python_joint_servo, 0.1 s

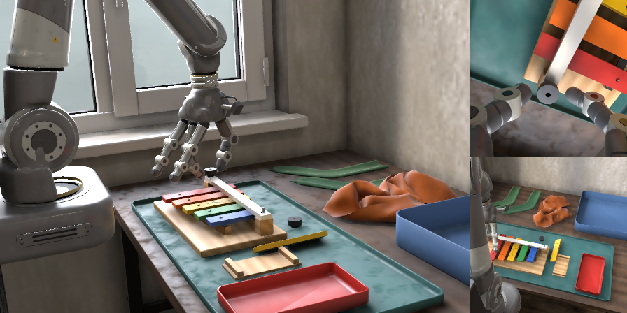R joints -4 6 20 129 -17 53 169, 415 152 846, 0 0 -100, -92 -39 0, 41, tips 0 -33 176, 30 123 159, 0 31 178, -30 125 157. Torso joints 605. Camera 22 -1067 1197, 34 91 -25, 93 -36 -5
arm.servo_j([-0.068, 0.110, 0.351, 2.246, -0.299, 0.928, 2.953])
arm.gripper.move(0.041)
arm.move_thumb(0.000, -0.033, 0.176)
arm.move_index(0.030, 0.123, 0.159)
arm.move_middle(0.000, 0.031, 0.178)
arm.move_ring(-0.030, 0.125, 0.157)
torso.move(0.605)

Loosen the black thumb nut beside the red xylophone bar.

arm.servo_j([-0.068, 0.111, 0.351, 2.246, -0.298, 0.927, 2.950])
arm.gripper.move(0.040)
arm.move_thumb(0.000, -0.031, 0.176)
arm.move_index(0.030, 0.125, 0.157)
arm.move_middle(0.000, 0.029, 0.178)
arm.move_ring(-0.030, 0.124, 0.157)
